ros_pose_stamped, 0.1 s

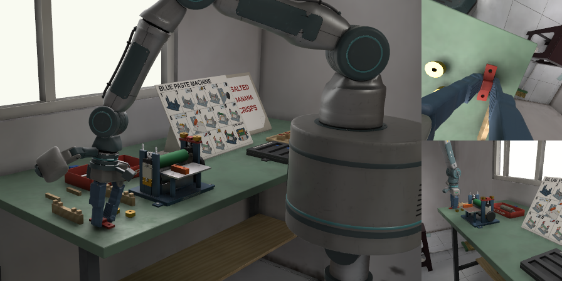R 499 402 16, 1 15 -99, 6 99 16, 19. Camera -431 1232 533, 57 -79 -24, -81 -59 2
pose: {position: {x: 0.4990, y: 0.4017, z: 0.0165}, orientation: {x: 0.031, y: 0.996, z: 0.078, w: 0.005}}
gripper: {position: 0.0189}

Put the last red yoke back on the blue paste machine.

pose: {position: {x: 0.4987, y: 0.4009, z: 0.0296}, orientation: {x: 0.031, y: 0.996, z: 0.078, w: 0.004}}
gripper: {position: 0.0126}
